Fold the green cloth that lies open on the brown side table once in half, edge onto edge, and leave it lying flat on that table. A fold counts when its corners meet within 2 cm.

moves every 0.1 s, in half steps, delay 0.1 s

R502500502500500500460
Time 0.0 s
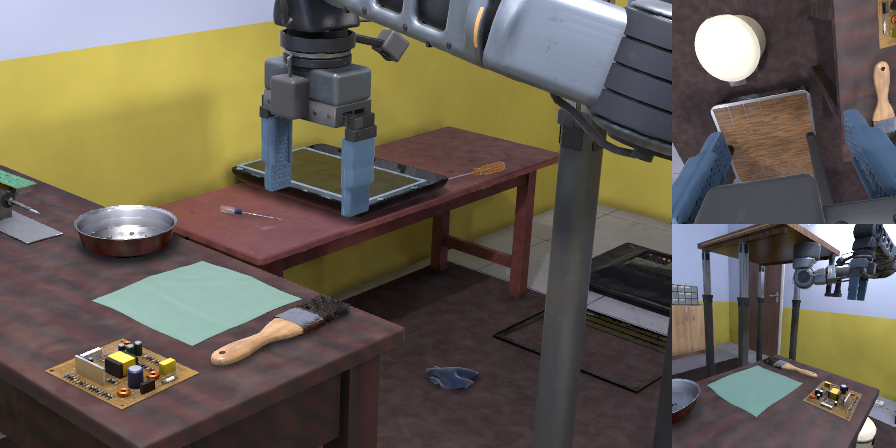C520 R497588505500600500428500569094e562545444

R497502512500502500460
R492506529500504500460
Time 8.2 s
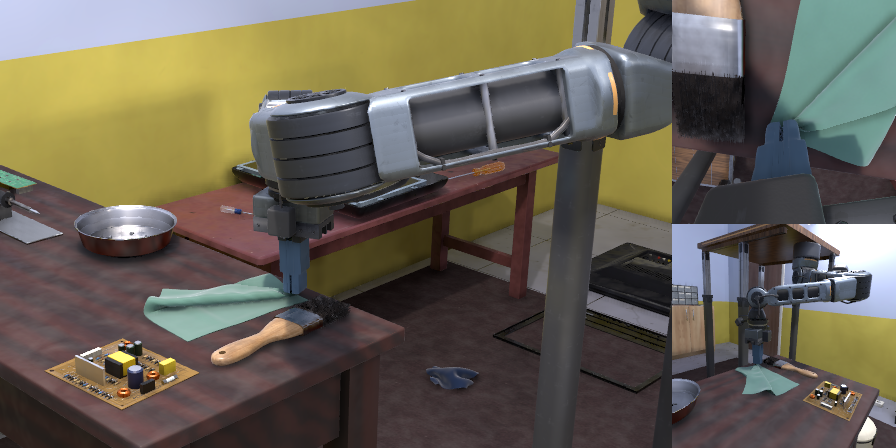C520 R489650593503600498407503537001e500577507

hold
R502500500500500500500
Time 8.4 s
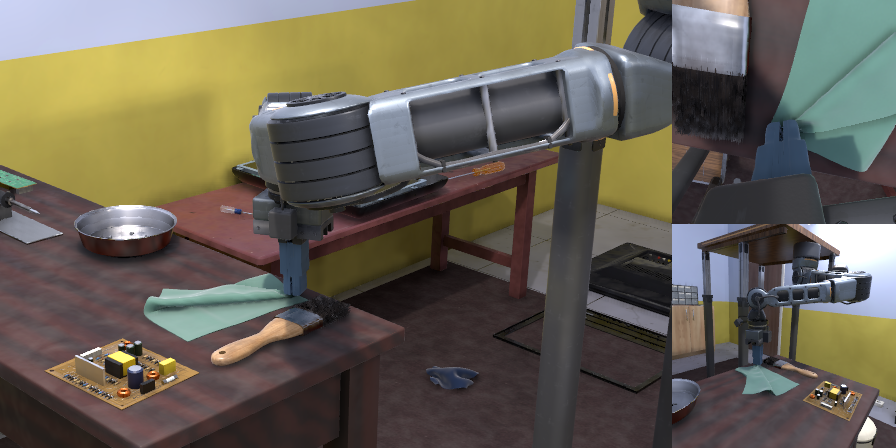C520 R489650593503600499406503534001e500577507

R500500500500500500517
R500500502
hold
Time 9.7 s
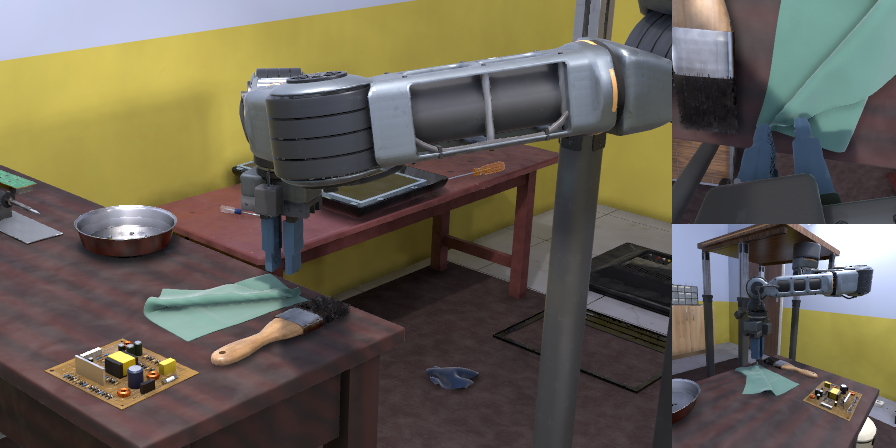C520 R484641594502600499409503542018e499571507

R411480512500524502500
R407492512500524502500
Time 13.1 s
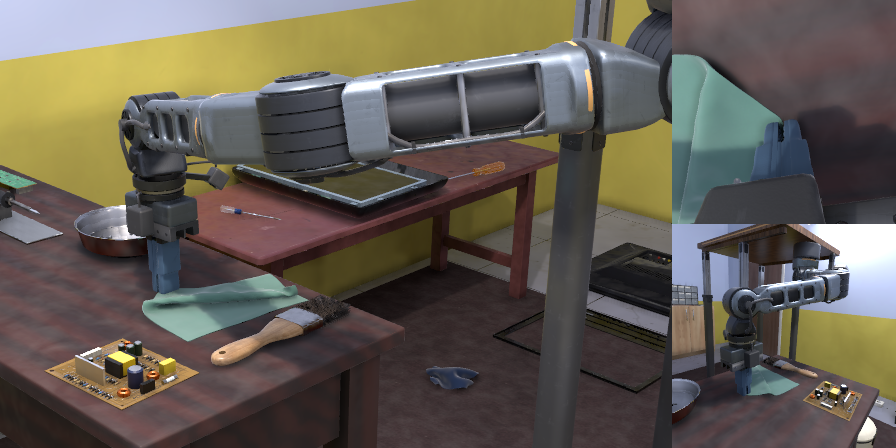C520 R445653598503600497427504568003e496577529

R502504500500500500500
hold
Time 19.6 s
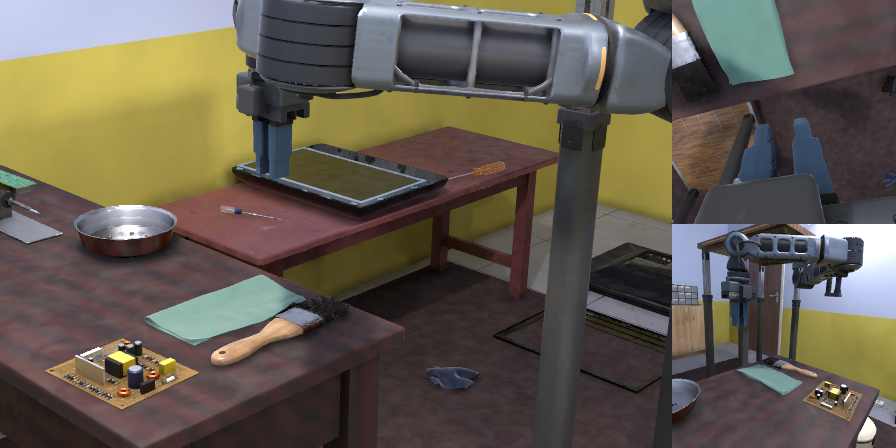C520 R481614608500600500433500574020e496552520

R502502502500500500540
R502502500500500500540
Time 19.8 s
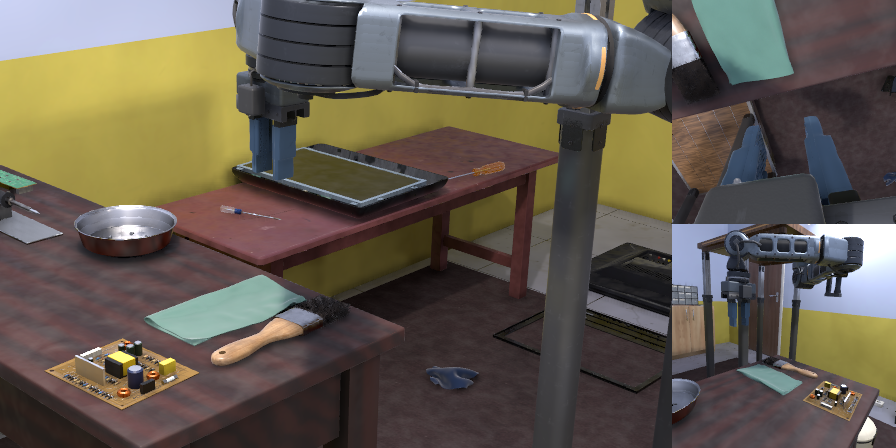C520 R481614608500600500433500574038e496552520

R502500500500500500540
R502500500500500500538
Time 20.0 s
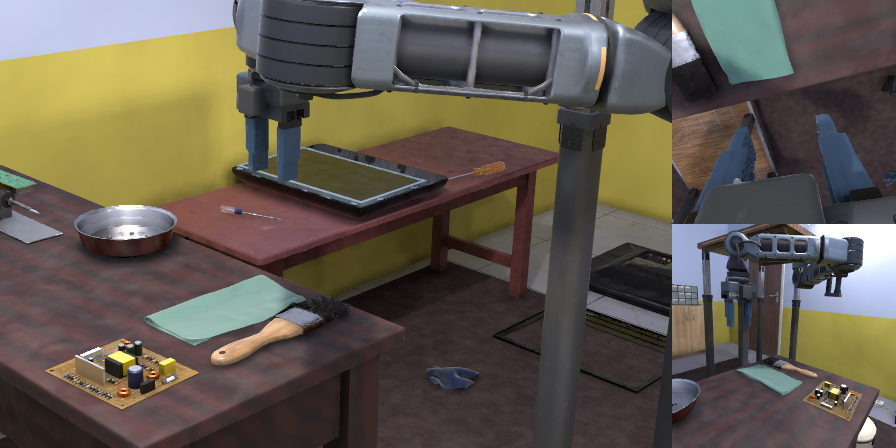C520 R481614608500600500433500574056e496553520

hold
hold
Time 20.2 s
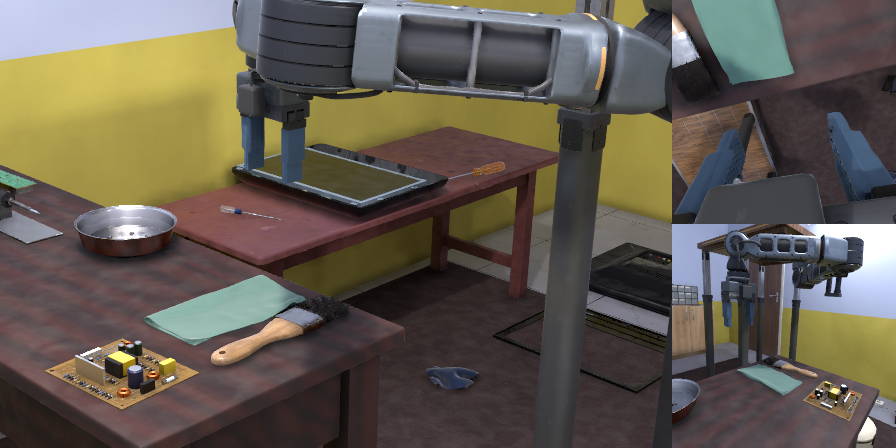C520 R481614608500600500433500574079e496553520

hold
hold
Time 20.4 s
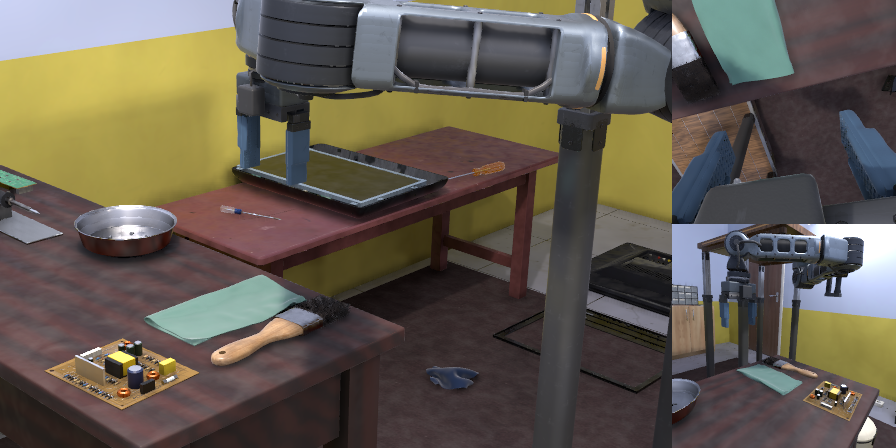C520 R481614608500600500433500574092e496553520

hold
hold
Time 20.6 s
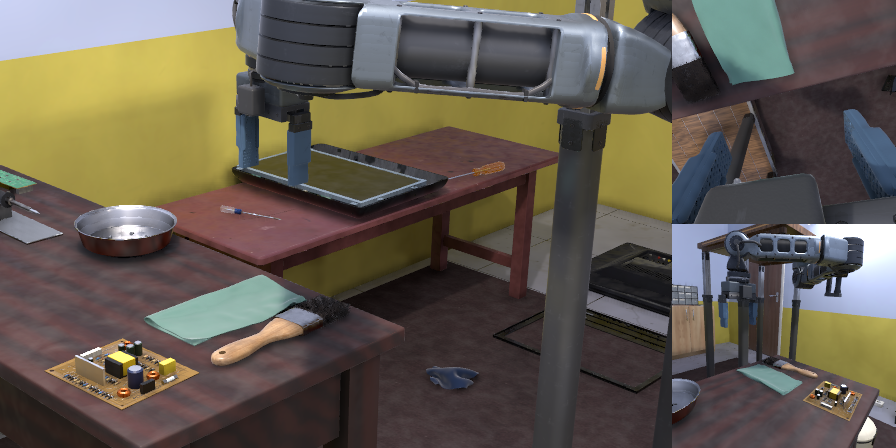C520 R481614608500600500433500574094e496553520

hold
hold
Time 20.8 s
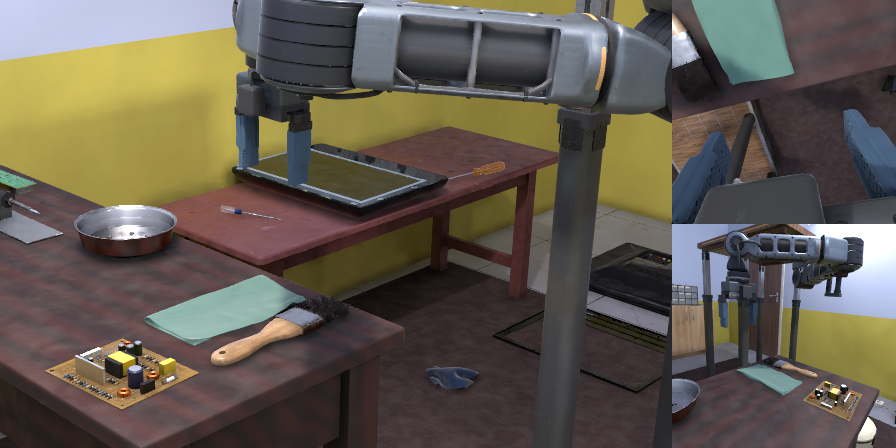C520 R481614608500600500433500574094e496553520

hold
hold
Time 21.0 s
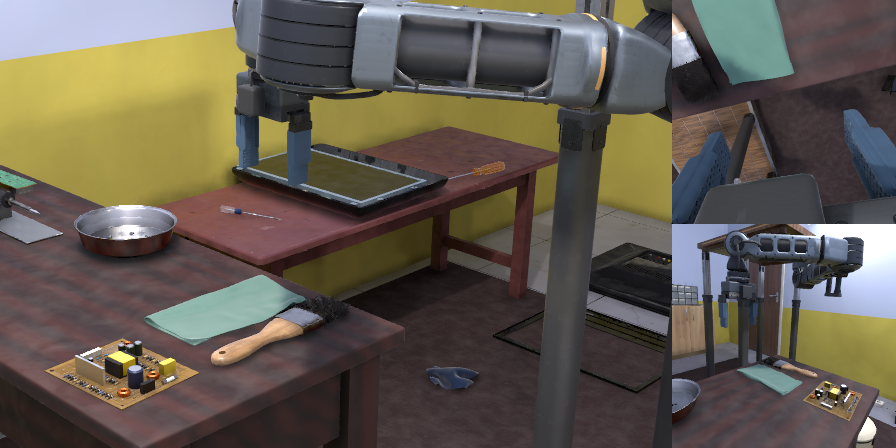C520 R481614608500600500433500574094e496553520

hold
hold
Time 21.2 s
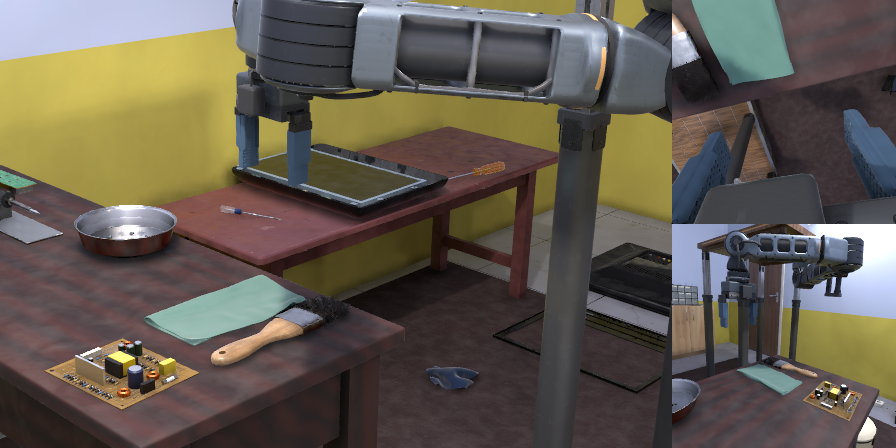C520 R481614608500600500433500574094e496553520

done
